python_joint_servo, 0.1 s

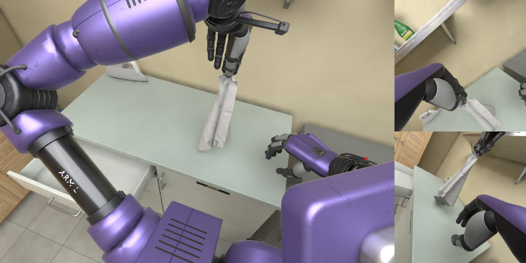R joints 80 23 -69 130 43 -75 53, 578 119 1055, 22 27 -94, 60 72 35, 45, tips 27 46 218, 37 118 219, 7 118 219, -22 119 213, -48 122 191. L joints -21 123 70 111 100 -84 52, 638 391 1394, 9 0 -100, -100 0 -9, 0, tips 25 -72 218, 38 -89 220, 7 -88 219, -22 -88 213, -48 -92 191. Torso joints 400. Camera 6 308 1807, 62 18 -77, 34 -94 6
right.servo_j([1.390, 0.393, -1.204, 2.273, 0.754, -1.300, 0.921])
right.gripper.move(0.045)
right.move_thumb(0.027, 0.046, 0.218)
right.move_index(0.037, 0.118, 0.219)
right.move_middle(0.007, 0.118, 0.219)
right.move_ring(-0.022, 0.119, 0.213)
right.move_little(-0.048, 0.122, 0.191)
left.servo_j([-0.371, 2.144, 1.214, 1.943, 1.747, -1.465, 0.901])
left.gripper.move(0.000)
left.move_thumb(0.025, -0.072, 0.218)
left.move_index(0.038, -0.089, 0.220)
left.move_middle(0.007, -0.088, 0.219)
left.move_ring(-0.022, -0.088, 0.213)
left.move_little(-0.048, -0.092, 0.191)
torso.move(0.400)

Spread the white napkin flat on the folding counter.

left.move_thumb(0.029, -0.100, 0.208)
left.move_index(0.035, -0.073, 0.214)
left.move_middle(0.008, -0.080, 0.215)
left.move_ring(-0.022, -0.089, 0.213)
left.move_little(-0.048, -0.093, 0.191)
